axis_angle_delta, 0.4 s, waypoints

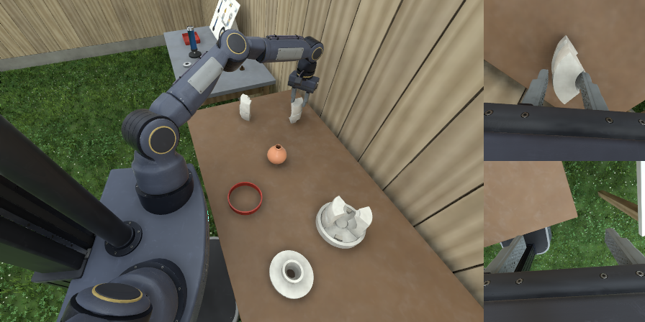R 375 -423 256, 0 0 -100, 0 -100 0, 110. L 569 554 95, 0 0 -100, -78 62 0, 43. Base. Camera 265 -208 681, 4 61 -79, 100 -8 -2

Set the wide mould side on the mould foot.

right position: 0.0 0.0 0.0; rotation: 0.62 -0.79 -0.01 0.1
left position: -0.1 -0.1 0.0; rotation: -0.01 0.12 0.99 0.5; gripper: 3.6
base: 0.0 0.0 0.0
